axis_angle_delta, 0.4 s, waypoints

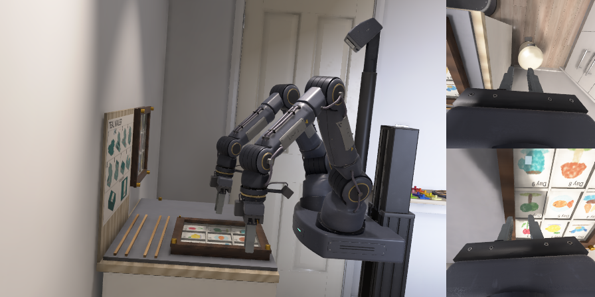R 470 60 935, 9 0 -100, -11 99 -1, 31. L 400 506 959, 0 0 -100, -1 100 0, 28. Base. Camera 521 1636 1332, -3 -99 -11, -100 2 8

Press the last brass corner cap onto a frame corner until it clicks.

right position: 8.0 -13.3 -0.1; rotation: -0.04 -0.42 -0.91 7.1
left position: 0.0 0.0 0.0; rotation: 1.00 -0.09 -0.02 0.1
base: 0.0 0.0 0.0
